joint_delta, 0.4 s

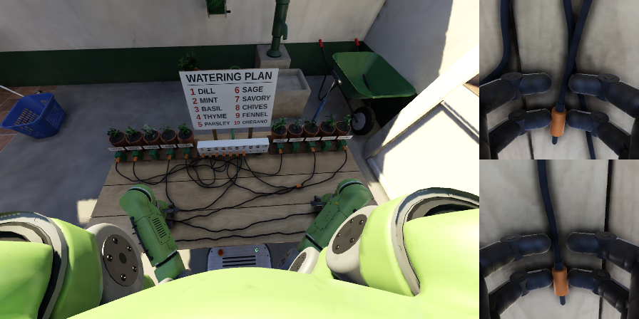R joints 46 -18 10 118 124 144 80, 261 -385 0, 0 1 -100, 100 -5 0, 12, tips 18 -14 131, 18 14 130, -18 14 130, -18 -14 131. L joints 30 -29 22 115 122 145 89, 267 309 0, -6 -3 -100, -100 4 6, 13, tips 19 15 130, 18 -14 130, -18 -14 131, -18 14 131. Torso joints 724. Base. Camera 99 -4 757, 53 -3 -85, -6 -100 0

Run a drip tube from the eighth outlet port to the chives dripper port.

R500501500499500500500488t500505500i500492500m500500500r500501500 L499501498500502497503488t500495500i500508500m500501499r500500499 B500500500
